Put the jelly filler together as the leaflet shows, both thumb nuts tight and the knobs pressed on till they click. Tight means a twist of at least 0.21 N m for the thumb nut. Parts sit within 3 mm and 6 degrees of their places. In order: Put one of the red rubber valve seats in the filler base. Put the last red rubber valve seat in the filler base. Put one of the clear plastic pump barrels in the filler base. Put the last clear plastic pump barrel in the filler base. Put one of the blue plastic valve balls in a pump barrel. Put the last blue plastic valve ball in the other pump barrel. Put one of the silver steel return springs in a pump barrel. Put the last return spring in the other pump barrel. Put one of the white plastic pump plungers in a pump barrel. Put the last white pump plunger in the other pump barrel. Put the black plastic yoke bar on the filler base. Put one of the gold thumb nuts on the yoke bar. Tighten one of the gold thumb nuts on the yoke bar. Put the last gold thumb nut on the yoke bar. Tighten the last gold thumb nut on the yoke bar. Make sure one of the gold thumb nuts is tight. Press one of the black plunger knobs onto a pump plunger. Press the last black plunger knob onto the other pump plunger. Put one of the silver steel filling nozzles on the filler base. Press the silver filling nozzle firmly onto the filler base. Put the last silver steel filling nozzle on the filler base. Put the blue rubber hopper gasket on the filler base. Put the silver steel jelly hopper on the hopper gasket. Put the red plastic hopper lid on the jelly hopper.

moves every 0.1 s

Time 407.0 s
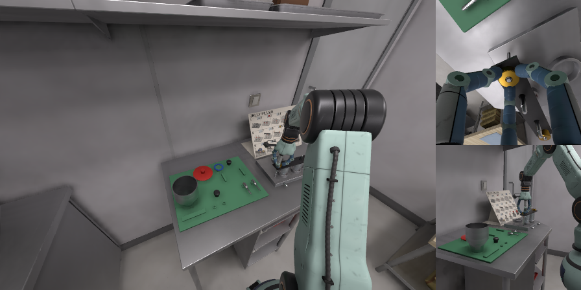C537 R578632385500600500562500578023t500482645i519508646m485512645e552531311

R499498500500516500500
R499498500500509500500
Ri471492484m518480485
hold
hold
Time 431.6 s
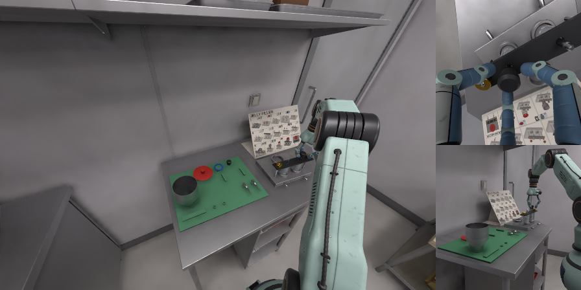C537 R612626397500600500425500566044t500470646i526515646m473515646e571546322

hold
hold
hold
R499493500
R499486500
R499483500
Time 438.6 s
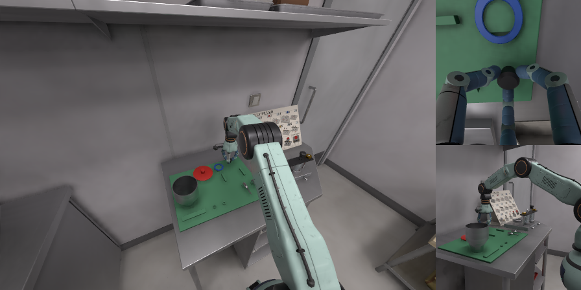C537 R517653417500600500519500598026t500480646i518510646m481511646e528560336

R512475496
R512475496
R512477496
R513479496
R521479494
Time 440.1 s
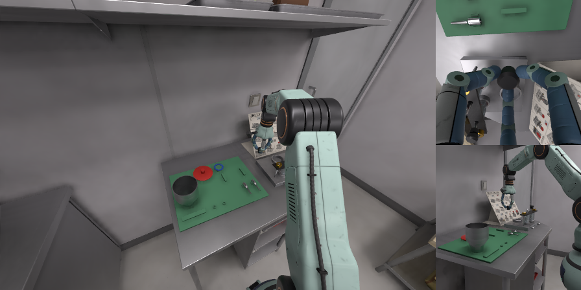C537 R558622403500600500519500598026t500480646i518510646m481511646e546537320

R533486489
R532490488
R530494488
R529497487
R530498486
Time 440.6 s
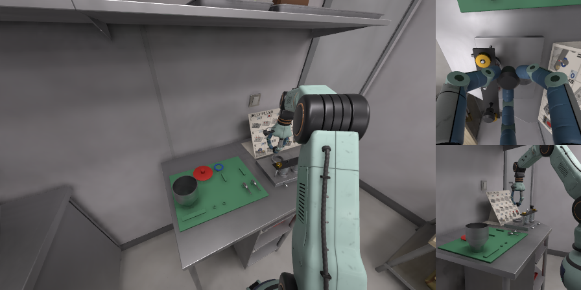C537 R575617396500600500519500598026t500480646i518510646m481511646e552534315

R531498487
R529499487
R522501490
R514504494
R509506497
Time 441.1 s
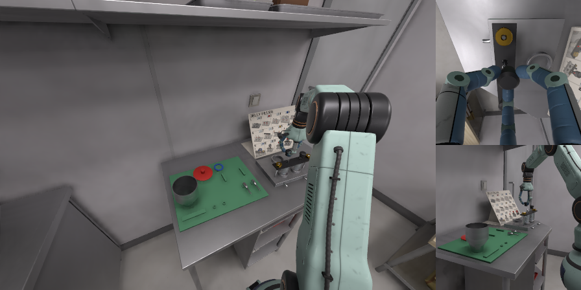C537 R588617391500600500519500598026t500480646i518510646m481511646e557533313

R508506497i485492492m515489492
R506503498
hold
hold
R499500500
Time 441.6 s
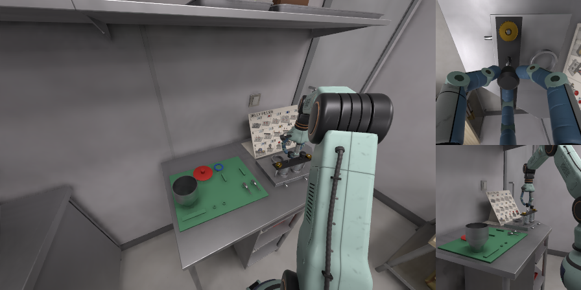C537 R591619390500600500519500598026t500480646i517510646m480510646e558533313

hold
R500502500
R500504500
R499504500
R499504500
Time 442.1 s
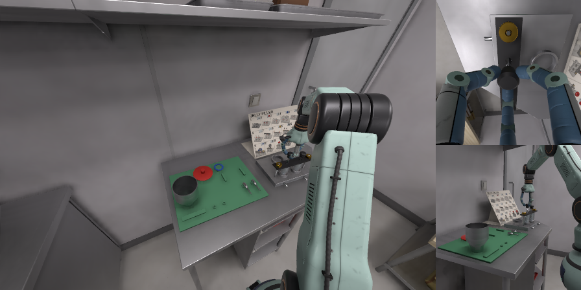C537 R590620390500600500519500598026t500480646i517510646m480510646e558533313

R500504500
R500504500
R500504500
R500503500i486491492
R500502500
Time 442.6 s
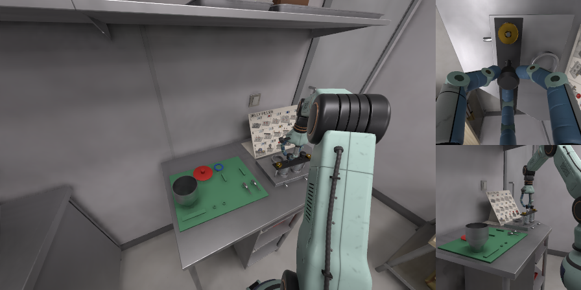C537 R590622390500600500519500598026t500480646i517510646m480510646e558533313

R500502500
R500503500
hold
R500502500
R500502500
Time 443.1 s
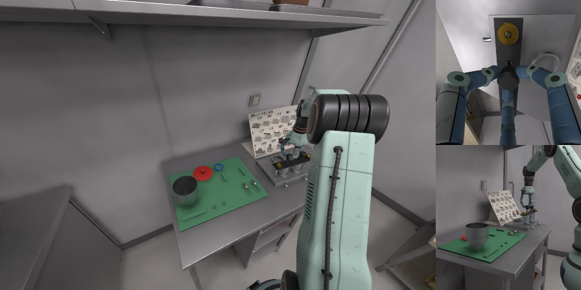C537 R590623390500600500519500598026t500480646i517510646m480510646e558534314

R500503500
Rt499513494m516490492
R500501500
hold
hold
R500501500
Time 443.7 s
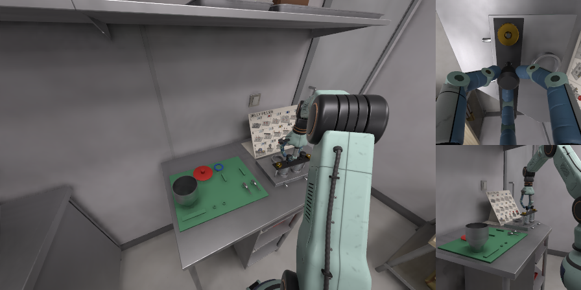C537 R590624390500600500519500598026t500480646i518510646m480511646e558534314

hold
R500502500
R500502500
R500502500
R500502500
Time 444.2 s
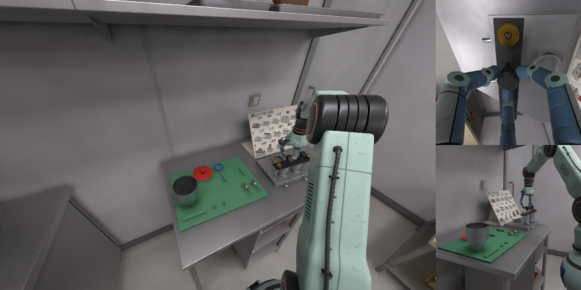C537 R590625390500600500519500598026t500480646i518510646m480511646e558534314

hold
Rt499514493i485490492m517489491
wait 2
R500502500
R500503500t499515493i484489491m518488490
R500504500
Rt499516493i483489491m519488490
R500505500t499516493
Rt499516492i483489490m519488489
R500506500t499516493
hold
Rt499516492i482488490m520487489
Rt499517492i481488490
Rt499517492i481488489m521486488
Rt499517492
R500507500t499517492
R500508500
hold
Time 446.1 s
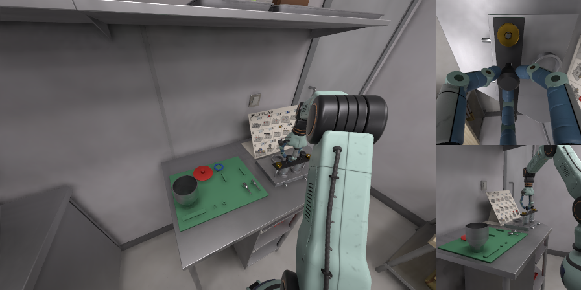C537 R591625390500600500519500598025t500480646i517510645m481510645e558534315

R500509501
R500510501t499518491i480488489
Rt500517492i478488488m523488488
hold
Rt500518492i478487487m523487487
hold
R500509500
R500507500
R500504500
R500501500
R500499500
R500496501
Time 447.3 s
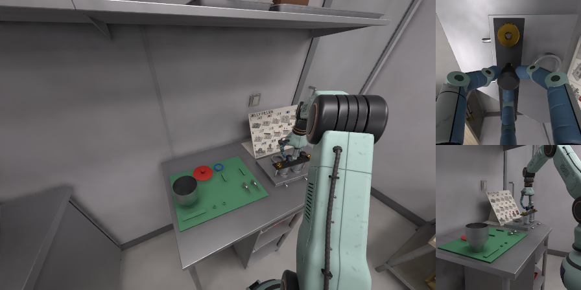C537 R590625390500600500519500598025t500480646i517510646m481511646e558534314

R499493501t500517492i479488488m522488488
R500492500
R500493500t500516492i480489488m521488489
R500494500m520488489
R500494500i480489489
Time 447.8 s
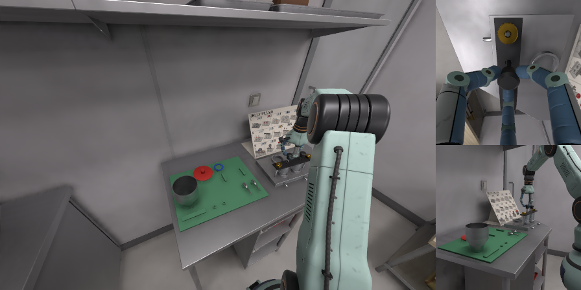C537 R590621390500600500519500598025t500480646i518510646m481511646e558533313

R500495500t500515493
R500497500
R500498500
R500498500
hold
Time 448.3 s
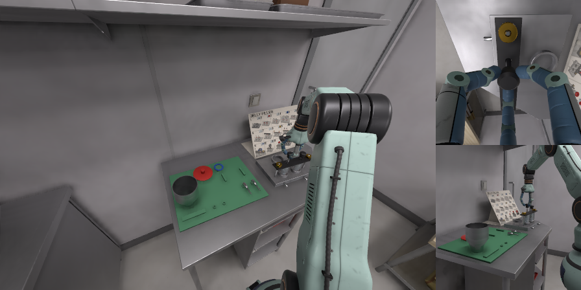C537 R590620390500600500519500598026t500480646i518510646m481511646e558533313

R500499500
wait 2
R500504500i481489489m519489490
R500508500
R500511500
R500511500
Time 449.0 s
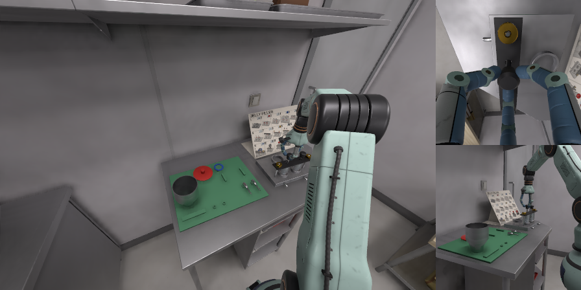C537 R590623390500600500519500598026t500480646i518510646m481511646e558534314

R500508499
R500505499
R500504500
R500503500
R500503500
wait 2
Rt500508497i490494496m510494496
Rt500501500i499500500m501500500
Rt500498500i502501500m498501500
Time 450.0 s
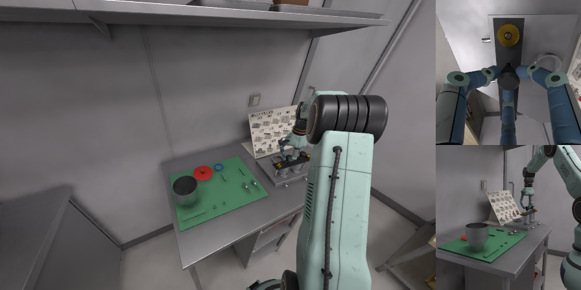C537 R590625390500600500519500598027t500480646i518511646m480511646e558534314

Rt500496500i503502500m497502500
Rt500490500i508504500m492504500
Rt500489500i510505500m491505500
Rt500493500i507504500m495503500
hold
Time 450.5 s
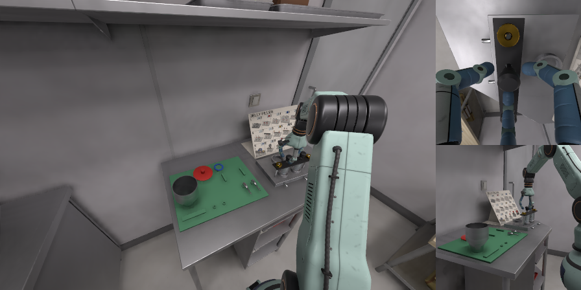C537 R590626390500600500519500598048t500468646i527516646m472516646e558534314

R500496500
R500490500
R500483500
R500477500
R500479500
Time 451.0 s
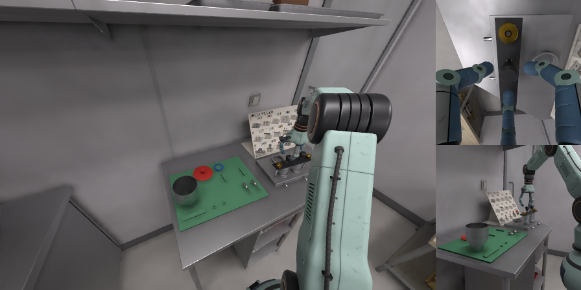C537 R590619390500600500519500598049t500468646i528516646m472516646e558533313

hold
hold
R500500500
hold
R492500497500497500500t500487500i511506500m489506500
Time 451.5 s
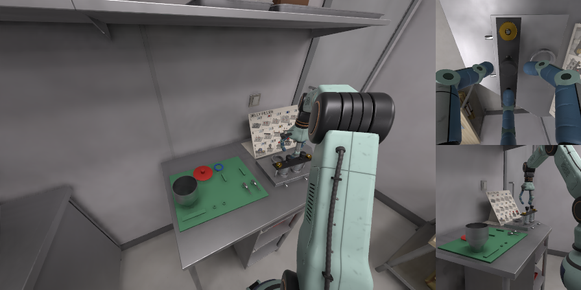C537 R590616390500600500519500598049t500468646i528516646m472516646e557532312

R479500492500493500500t500475500i521512500m479512500
R469499488500490500500t500474500i522513500m478513500
R467500487500488500500t500483500i516509500m484509500
R466506487500488500500
R464513487499488500500
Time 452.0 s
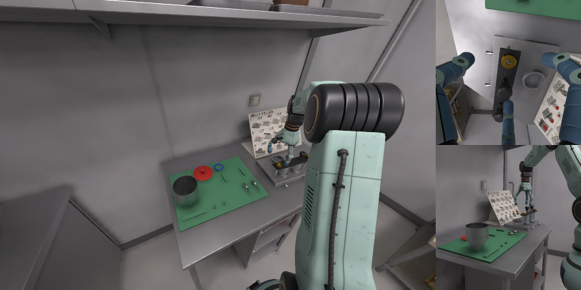C537 R575617384500600500501500600102t500441647i551529647m449530647e550526306

R463518487499487500500
R462522487500486501500
R463523487500486501500
R463522488500487500500
R463523488500487500500
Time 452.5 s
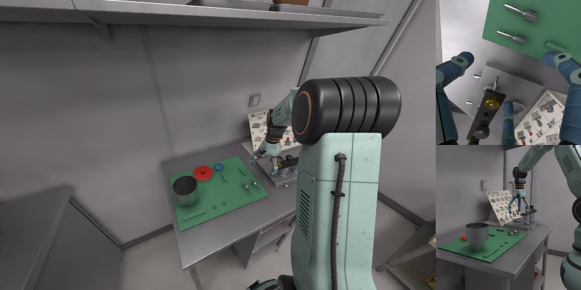C537 R555629377501600500476500597104t500440647i552530647m448530647e542524302

R463524488500486501500
R469523489500489501500
R480521492
R487520494
R489520496
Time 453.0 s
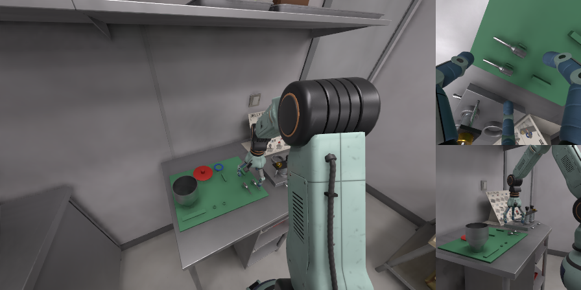C537 R541641372500600500462500592104t500440647i552530647m448530647e537525303

R489521496
R490521495
R492516496
R496507498
hold
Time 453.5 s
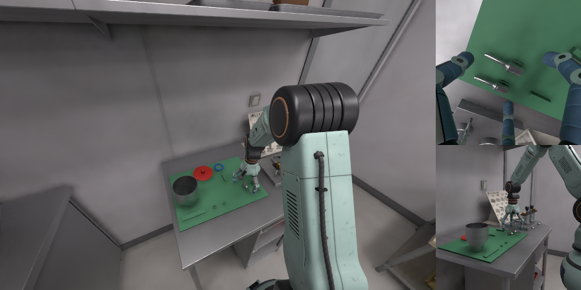C537 R536650370500600500462500593104t500440647i552530647m448530647e535527307

R501500500
hold
hold
Ri494497500m506496500
hold
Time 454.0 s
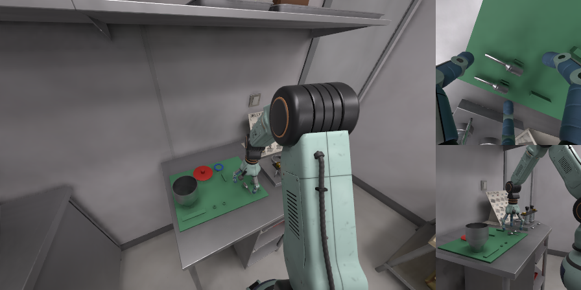C537 R536650370500600500462500593100t500440647i550529647m450528647e535527307

Ri494497500m506497500
Ri494496500m506497500
Ri495497500m506497500
Ri495497500m505497500
Ri495497500m505497500
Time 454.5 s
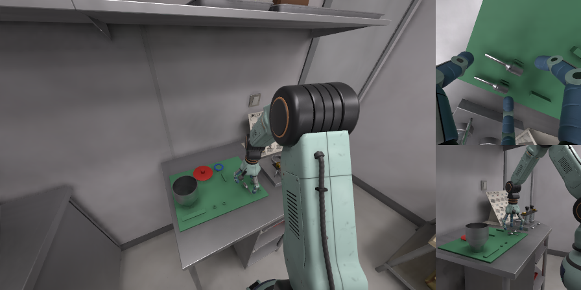C537 R536650370500600500462500593088t500440647i542524647m459524647e535527307

Rm504498500
Ri496498500m504498500
Ri496498500m504498500
Rm504498500
Ri496498500m504498500
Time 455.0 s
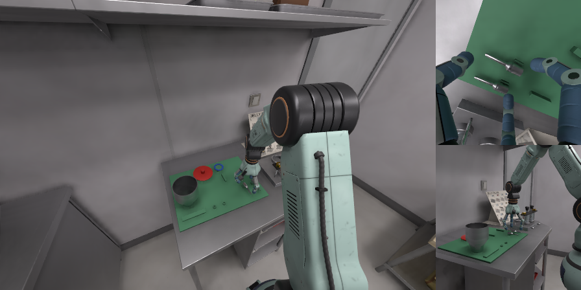C537 R536650370500600500462500593080t500440647i537521647m464521647e535527307

R500501500m503498500
R500506500i497498500m503498500
R500511500500499500500i497498500m503498500
R500514500i497498500m503498500
R501514500i497498500m503498500
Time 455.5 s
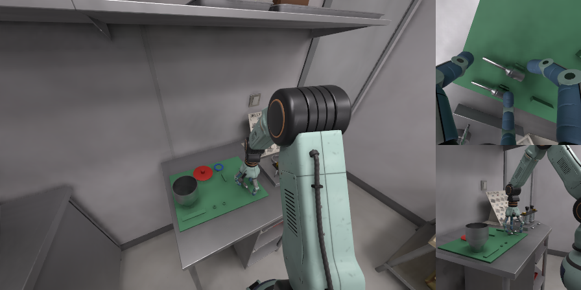C537 R536655370500600500461500592073t500440647i532519647m468518647e535529309

R501508500i497498500m504498500
R500503500i497498500m504498500
Ri497498500m504498500
Ri497498500m504498500
Ri496498500m503498500
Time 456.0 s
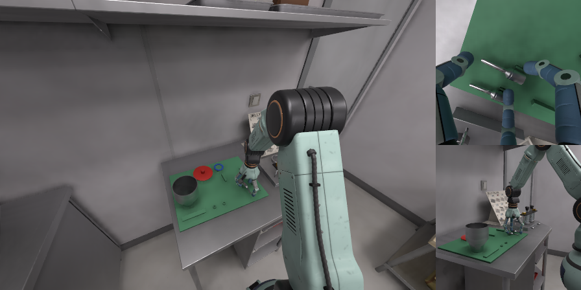C537 R536656370500600500461500592066t500440647i528516647m474515647e535530311

R500502500
R500504500i497498500
R500506500i498499500
R501506500
R501506500
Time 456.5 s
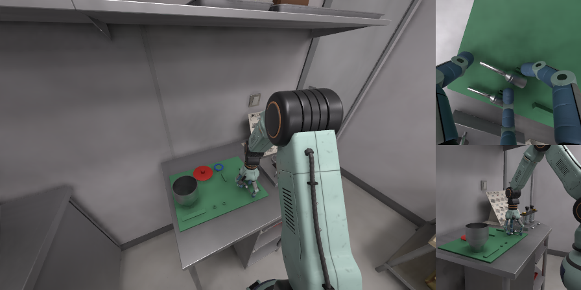C537 R536659370500600500461500592062t500440647i525514647m475515647e535531312

R500505500
R500503500
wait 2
Rt500504500i498499501m502498501
hold
Ri497499501m503499501
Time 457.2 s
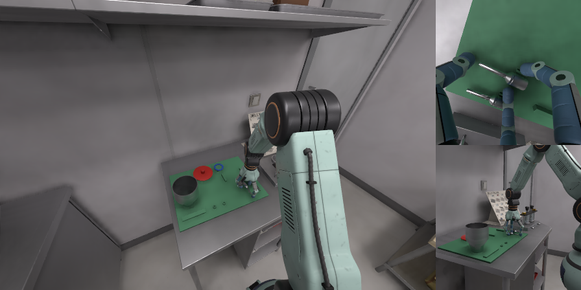C537 R536660370500600500461500592059t500443647i524514647m476513647e535532313

Ri497499501m503499501
Ri498498501
Ri498498500m502498500
Ri497498500m503498500
Rm503498500
Rm503498500
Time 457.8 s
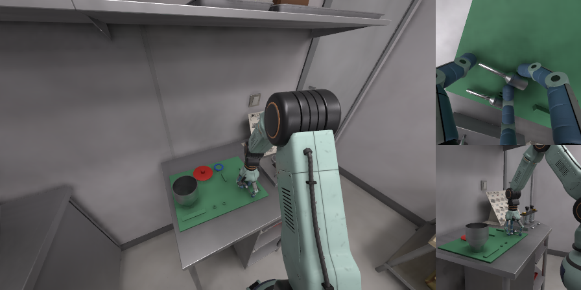C537 R536660371500600500461500592053t500444647i521512649m480511648e535532313

Ri497499500m504498499
Rm504498499
Rm504498499
Rm504498499
R500500500i497499500
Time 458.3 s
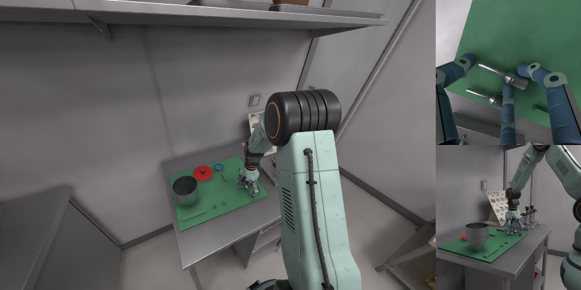C537 R536660371500600500461500592049t500444647i520512649m484509648e535532313

R500499500m504499500
R500499500
Rm504499499
Rm506498498
Rm507498497
Ri495497498m504498498
Ri494497498m505498498
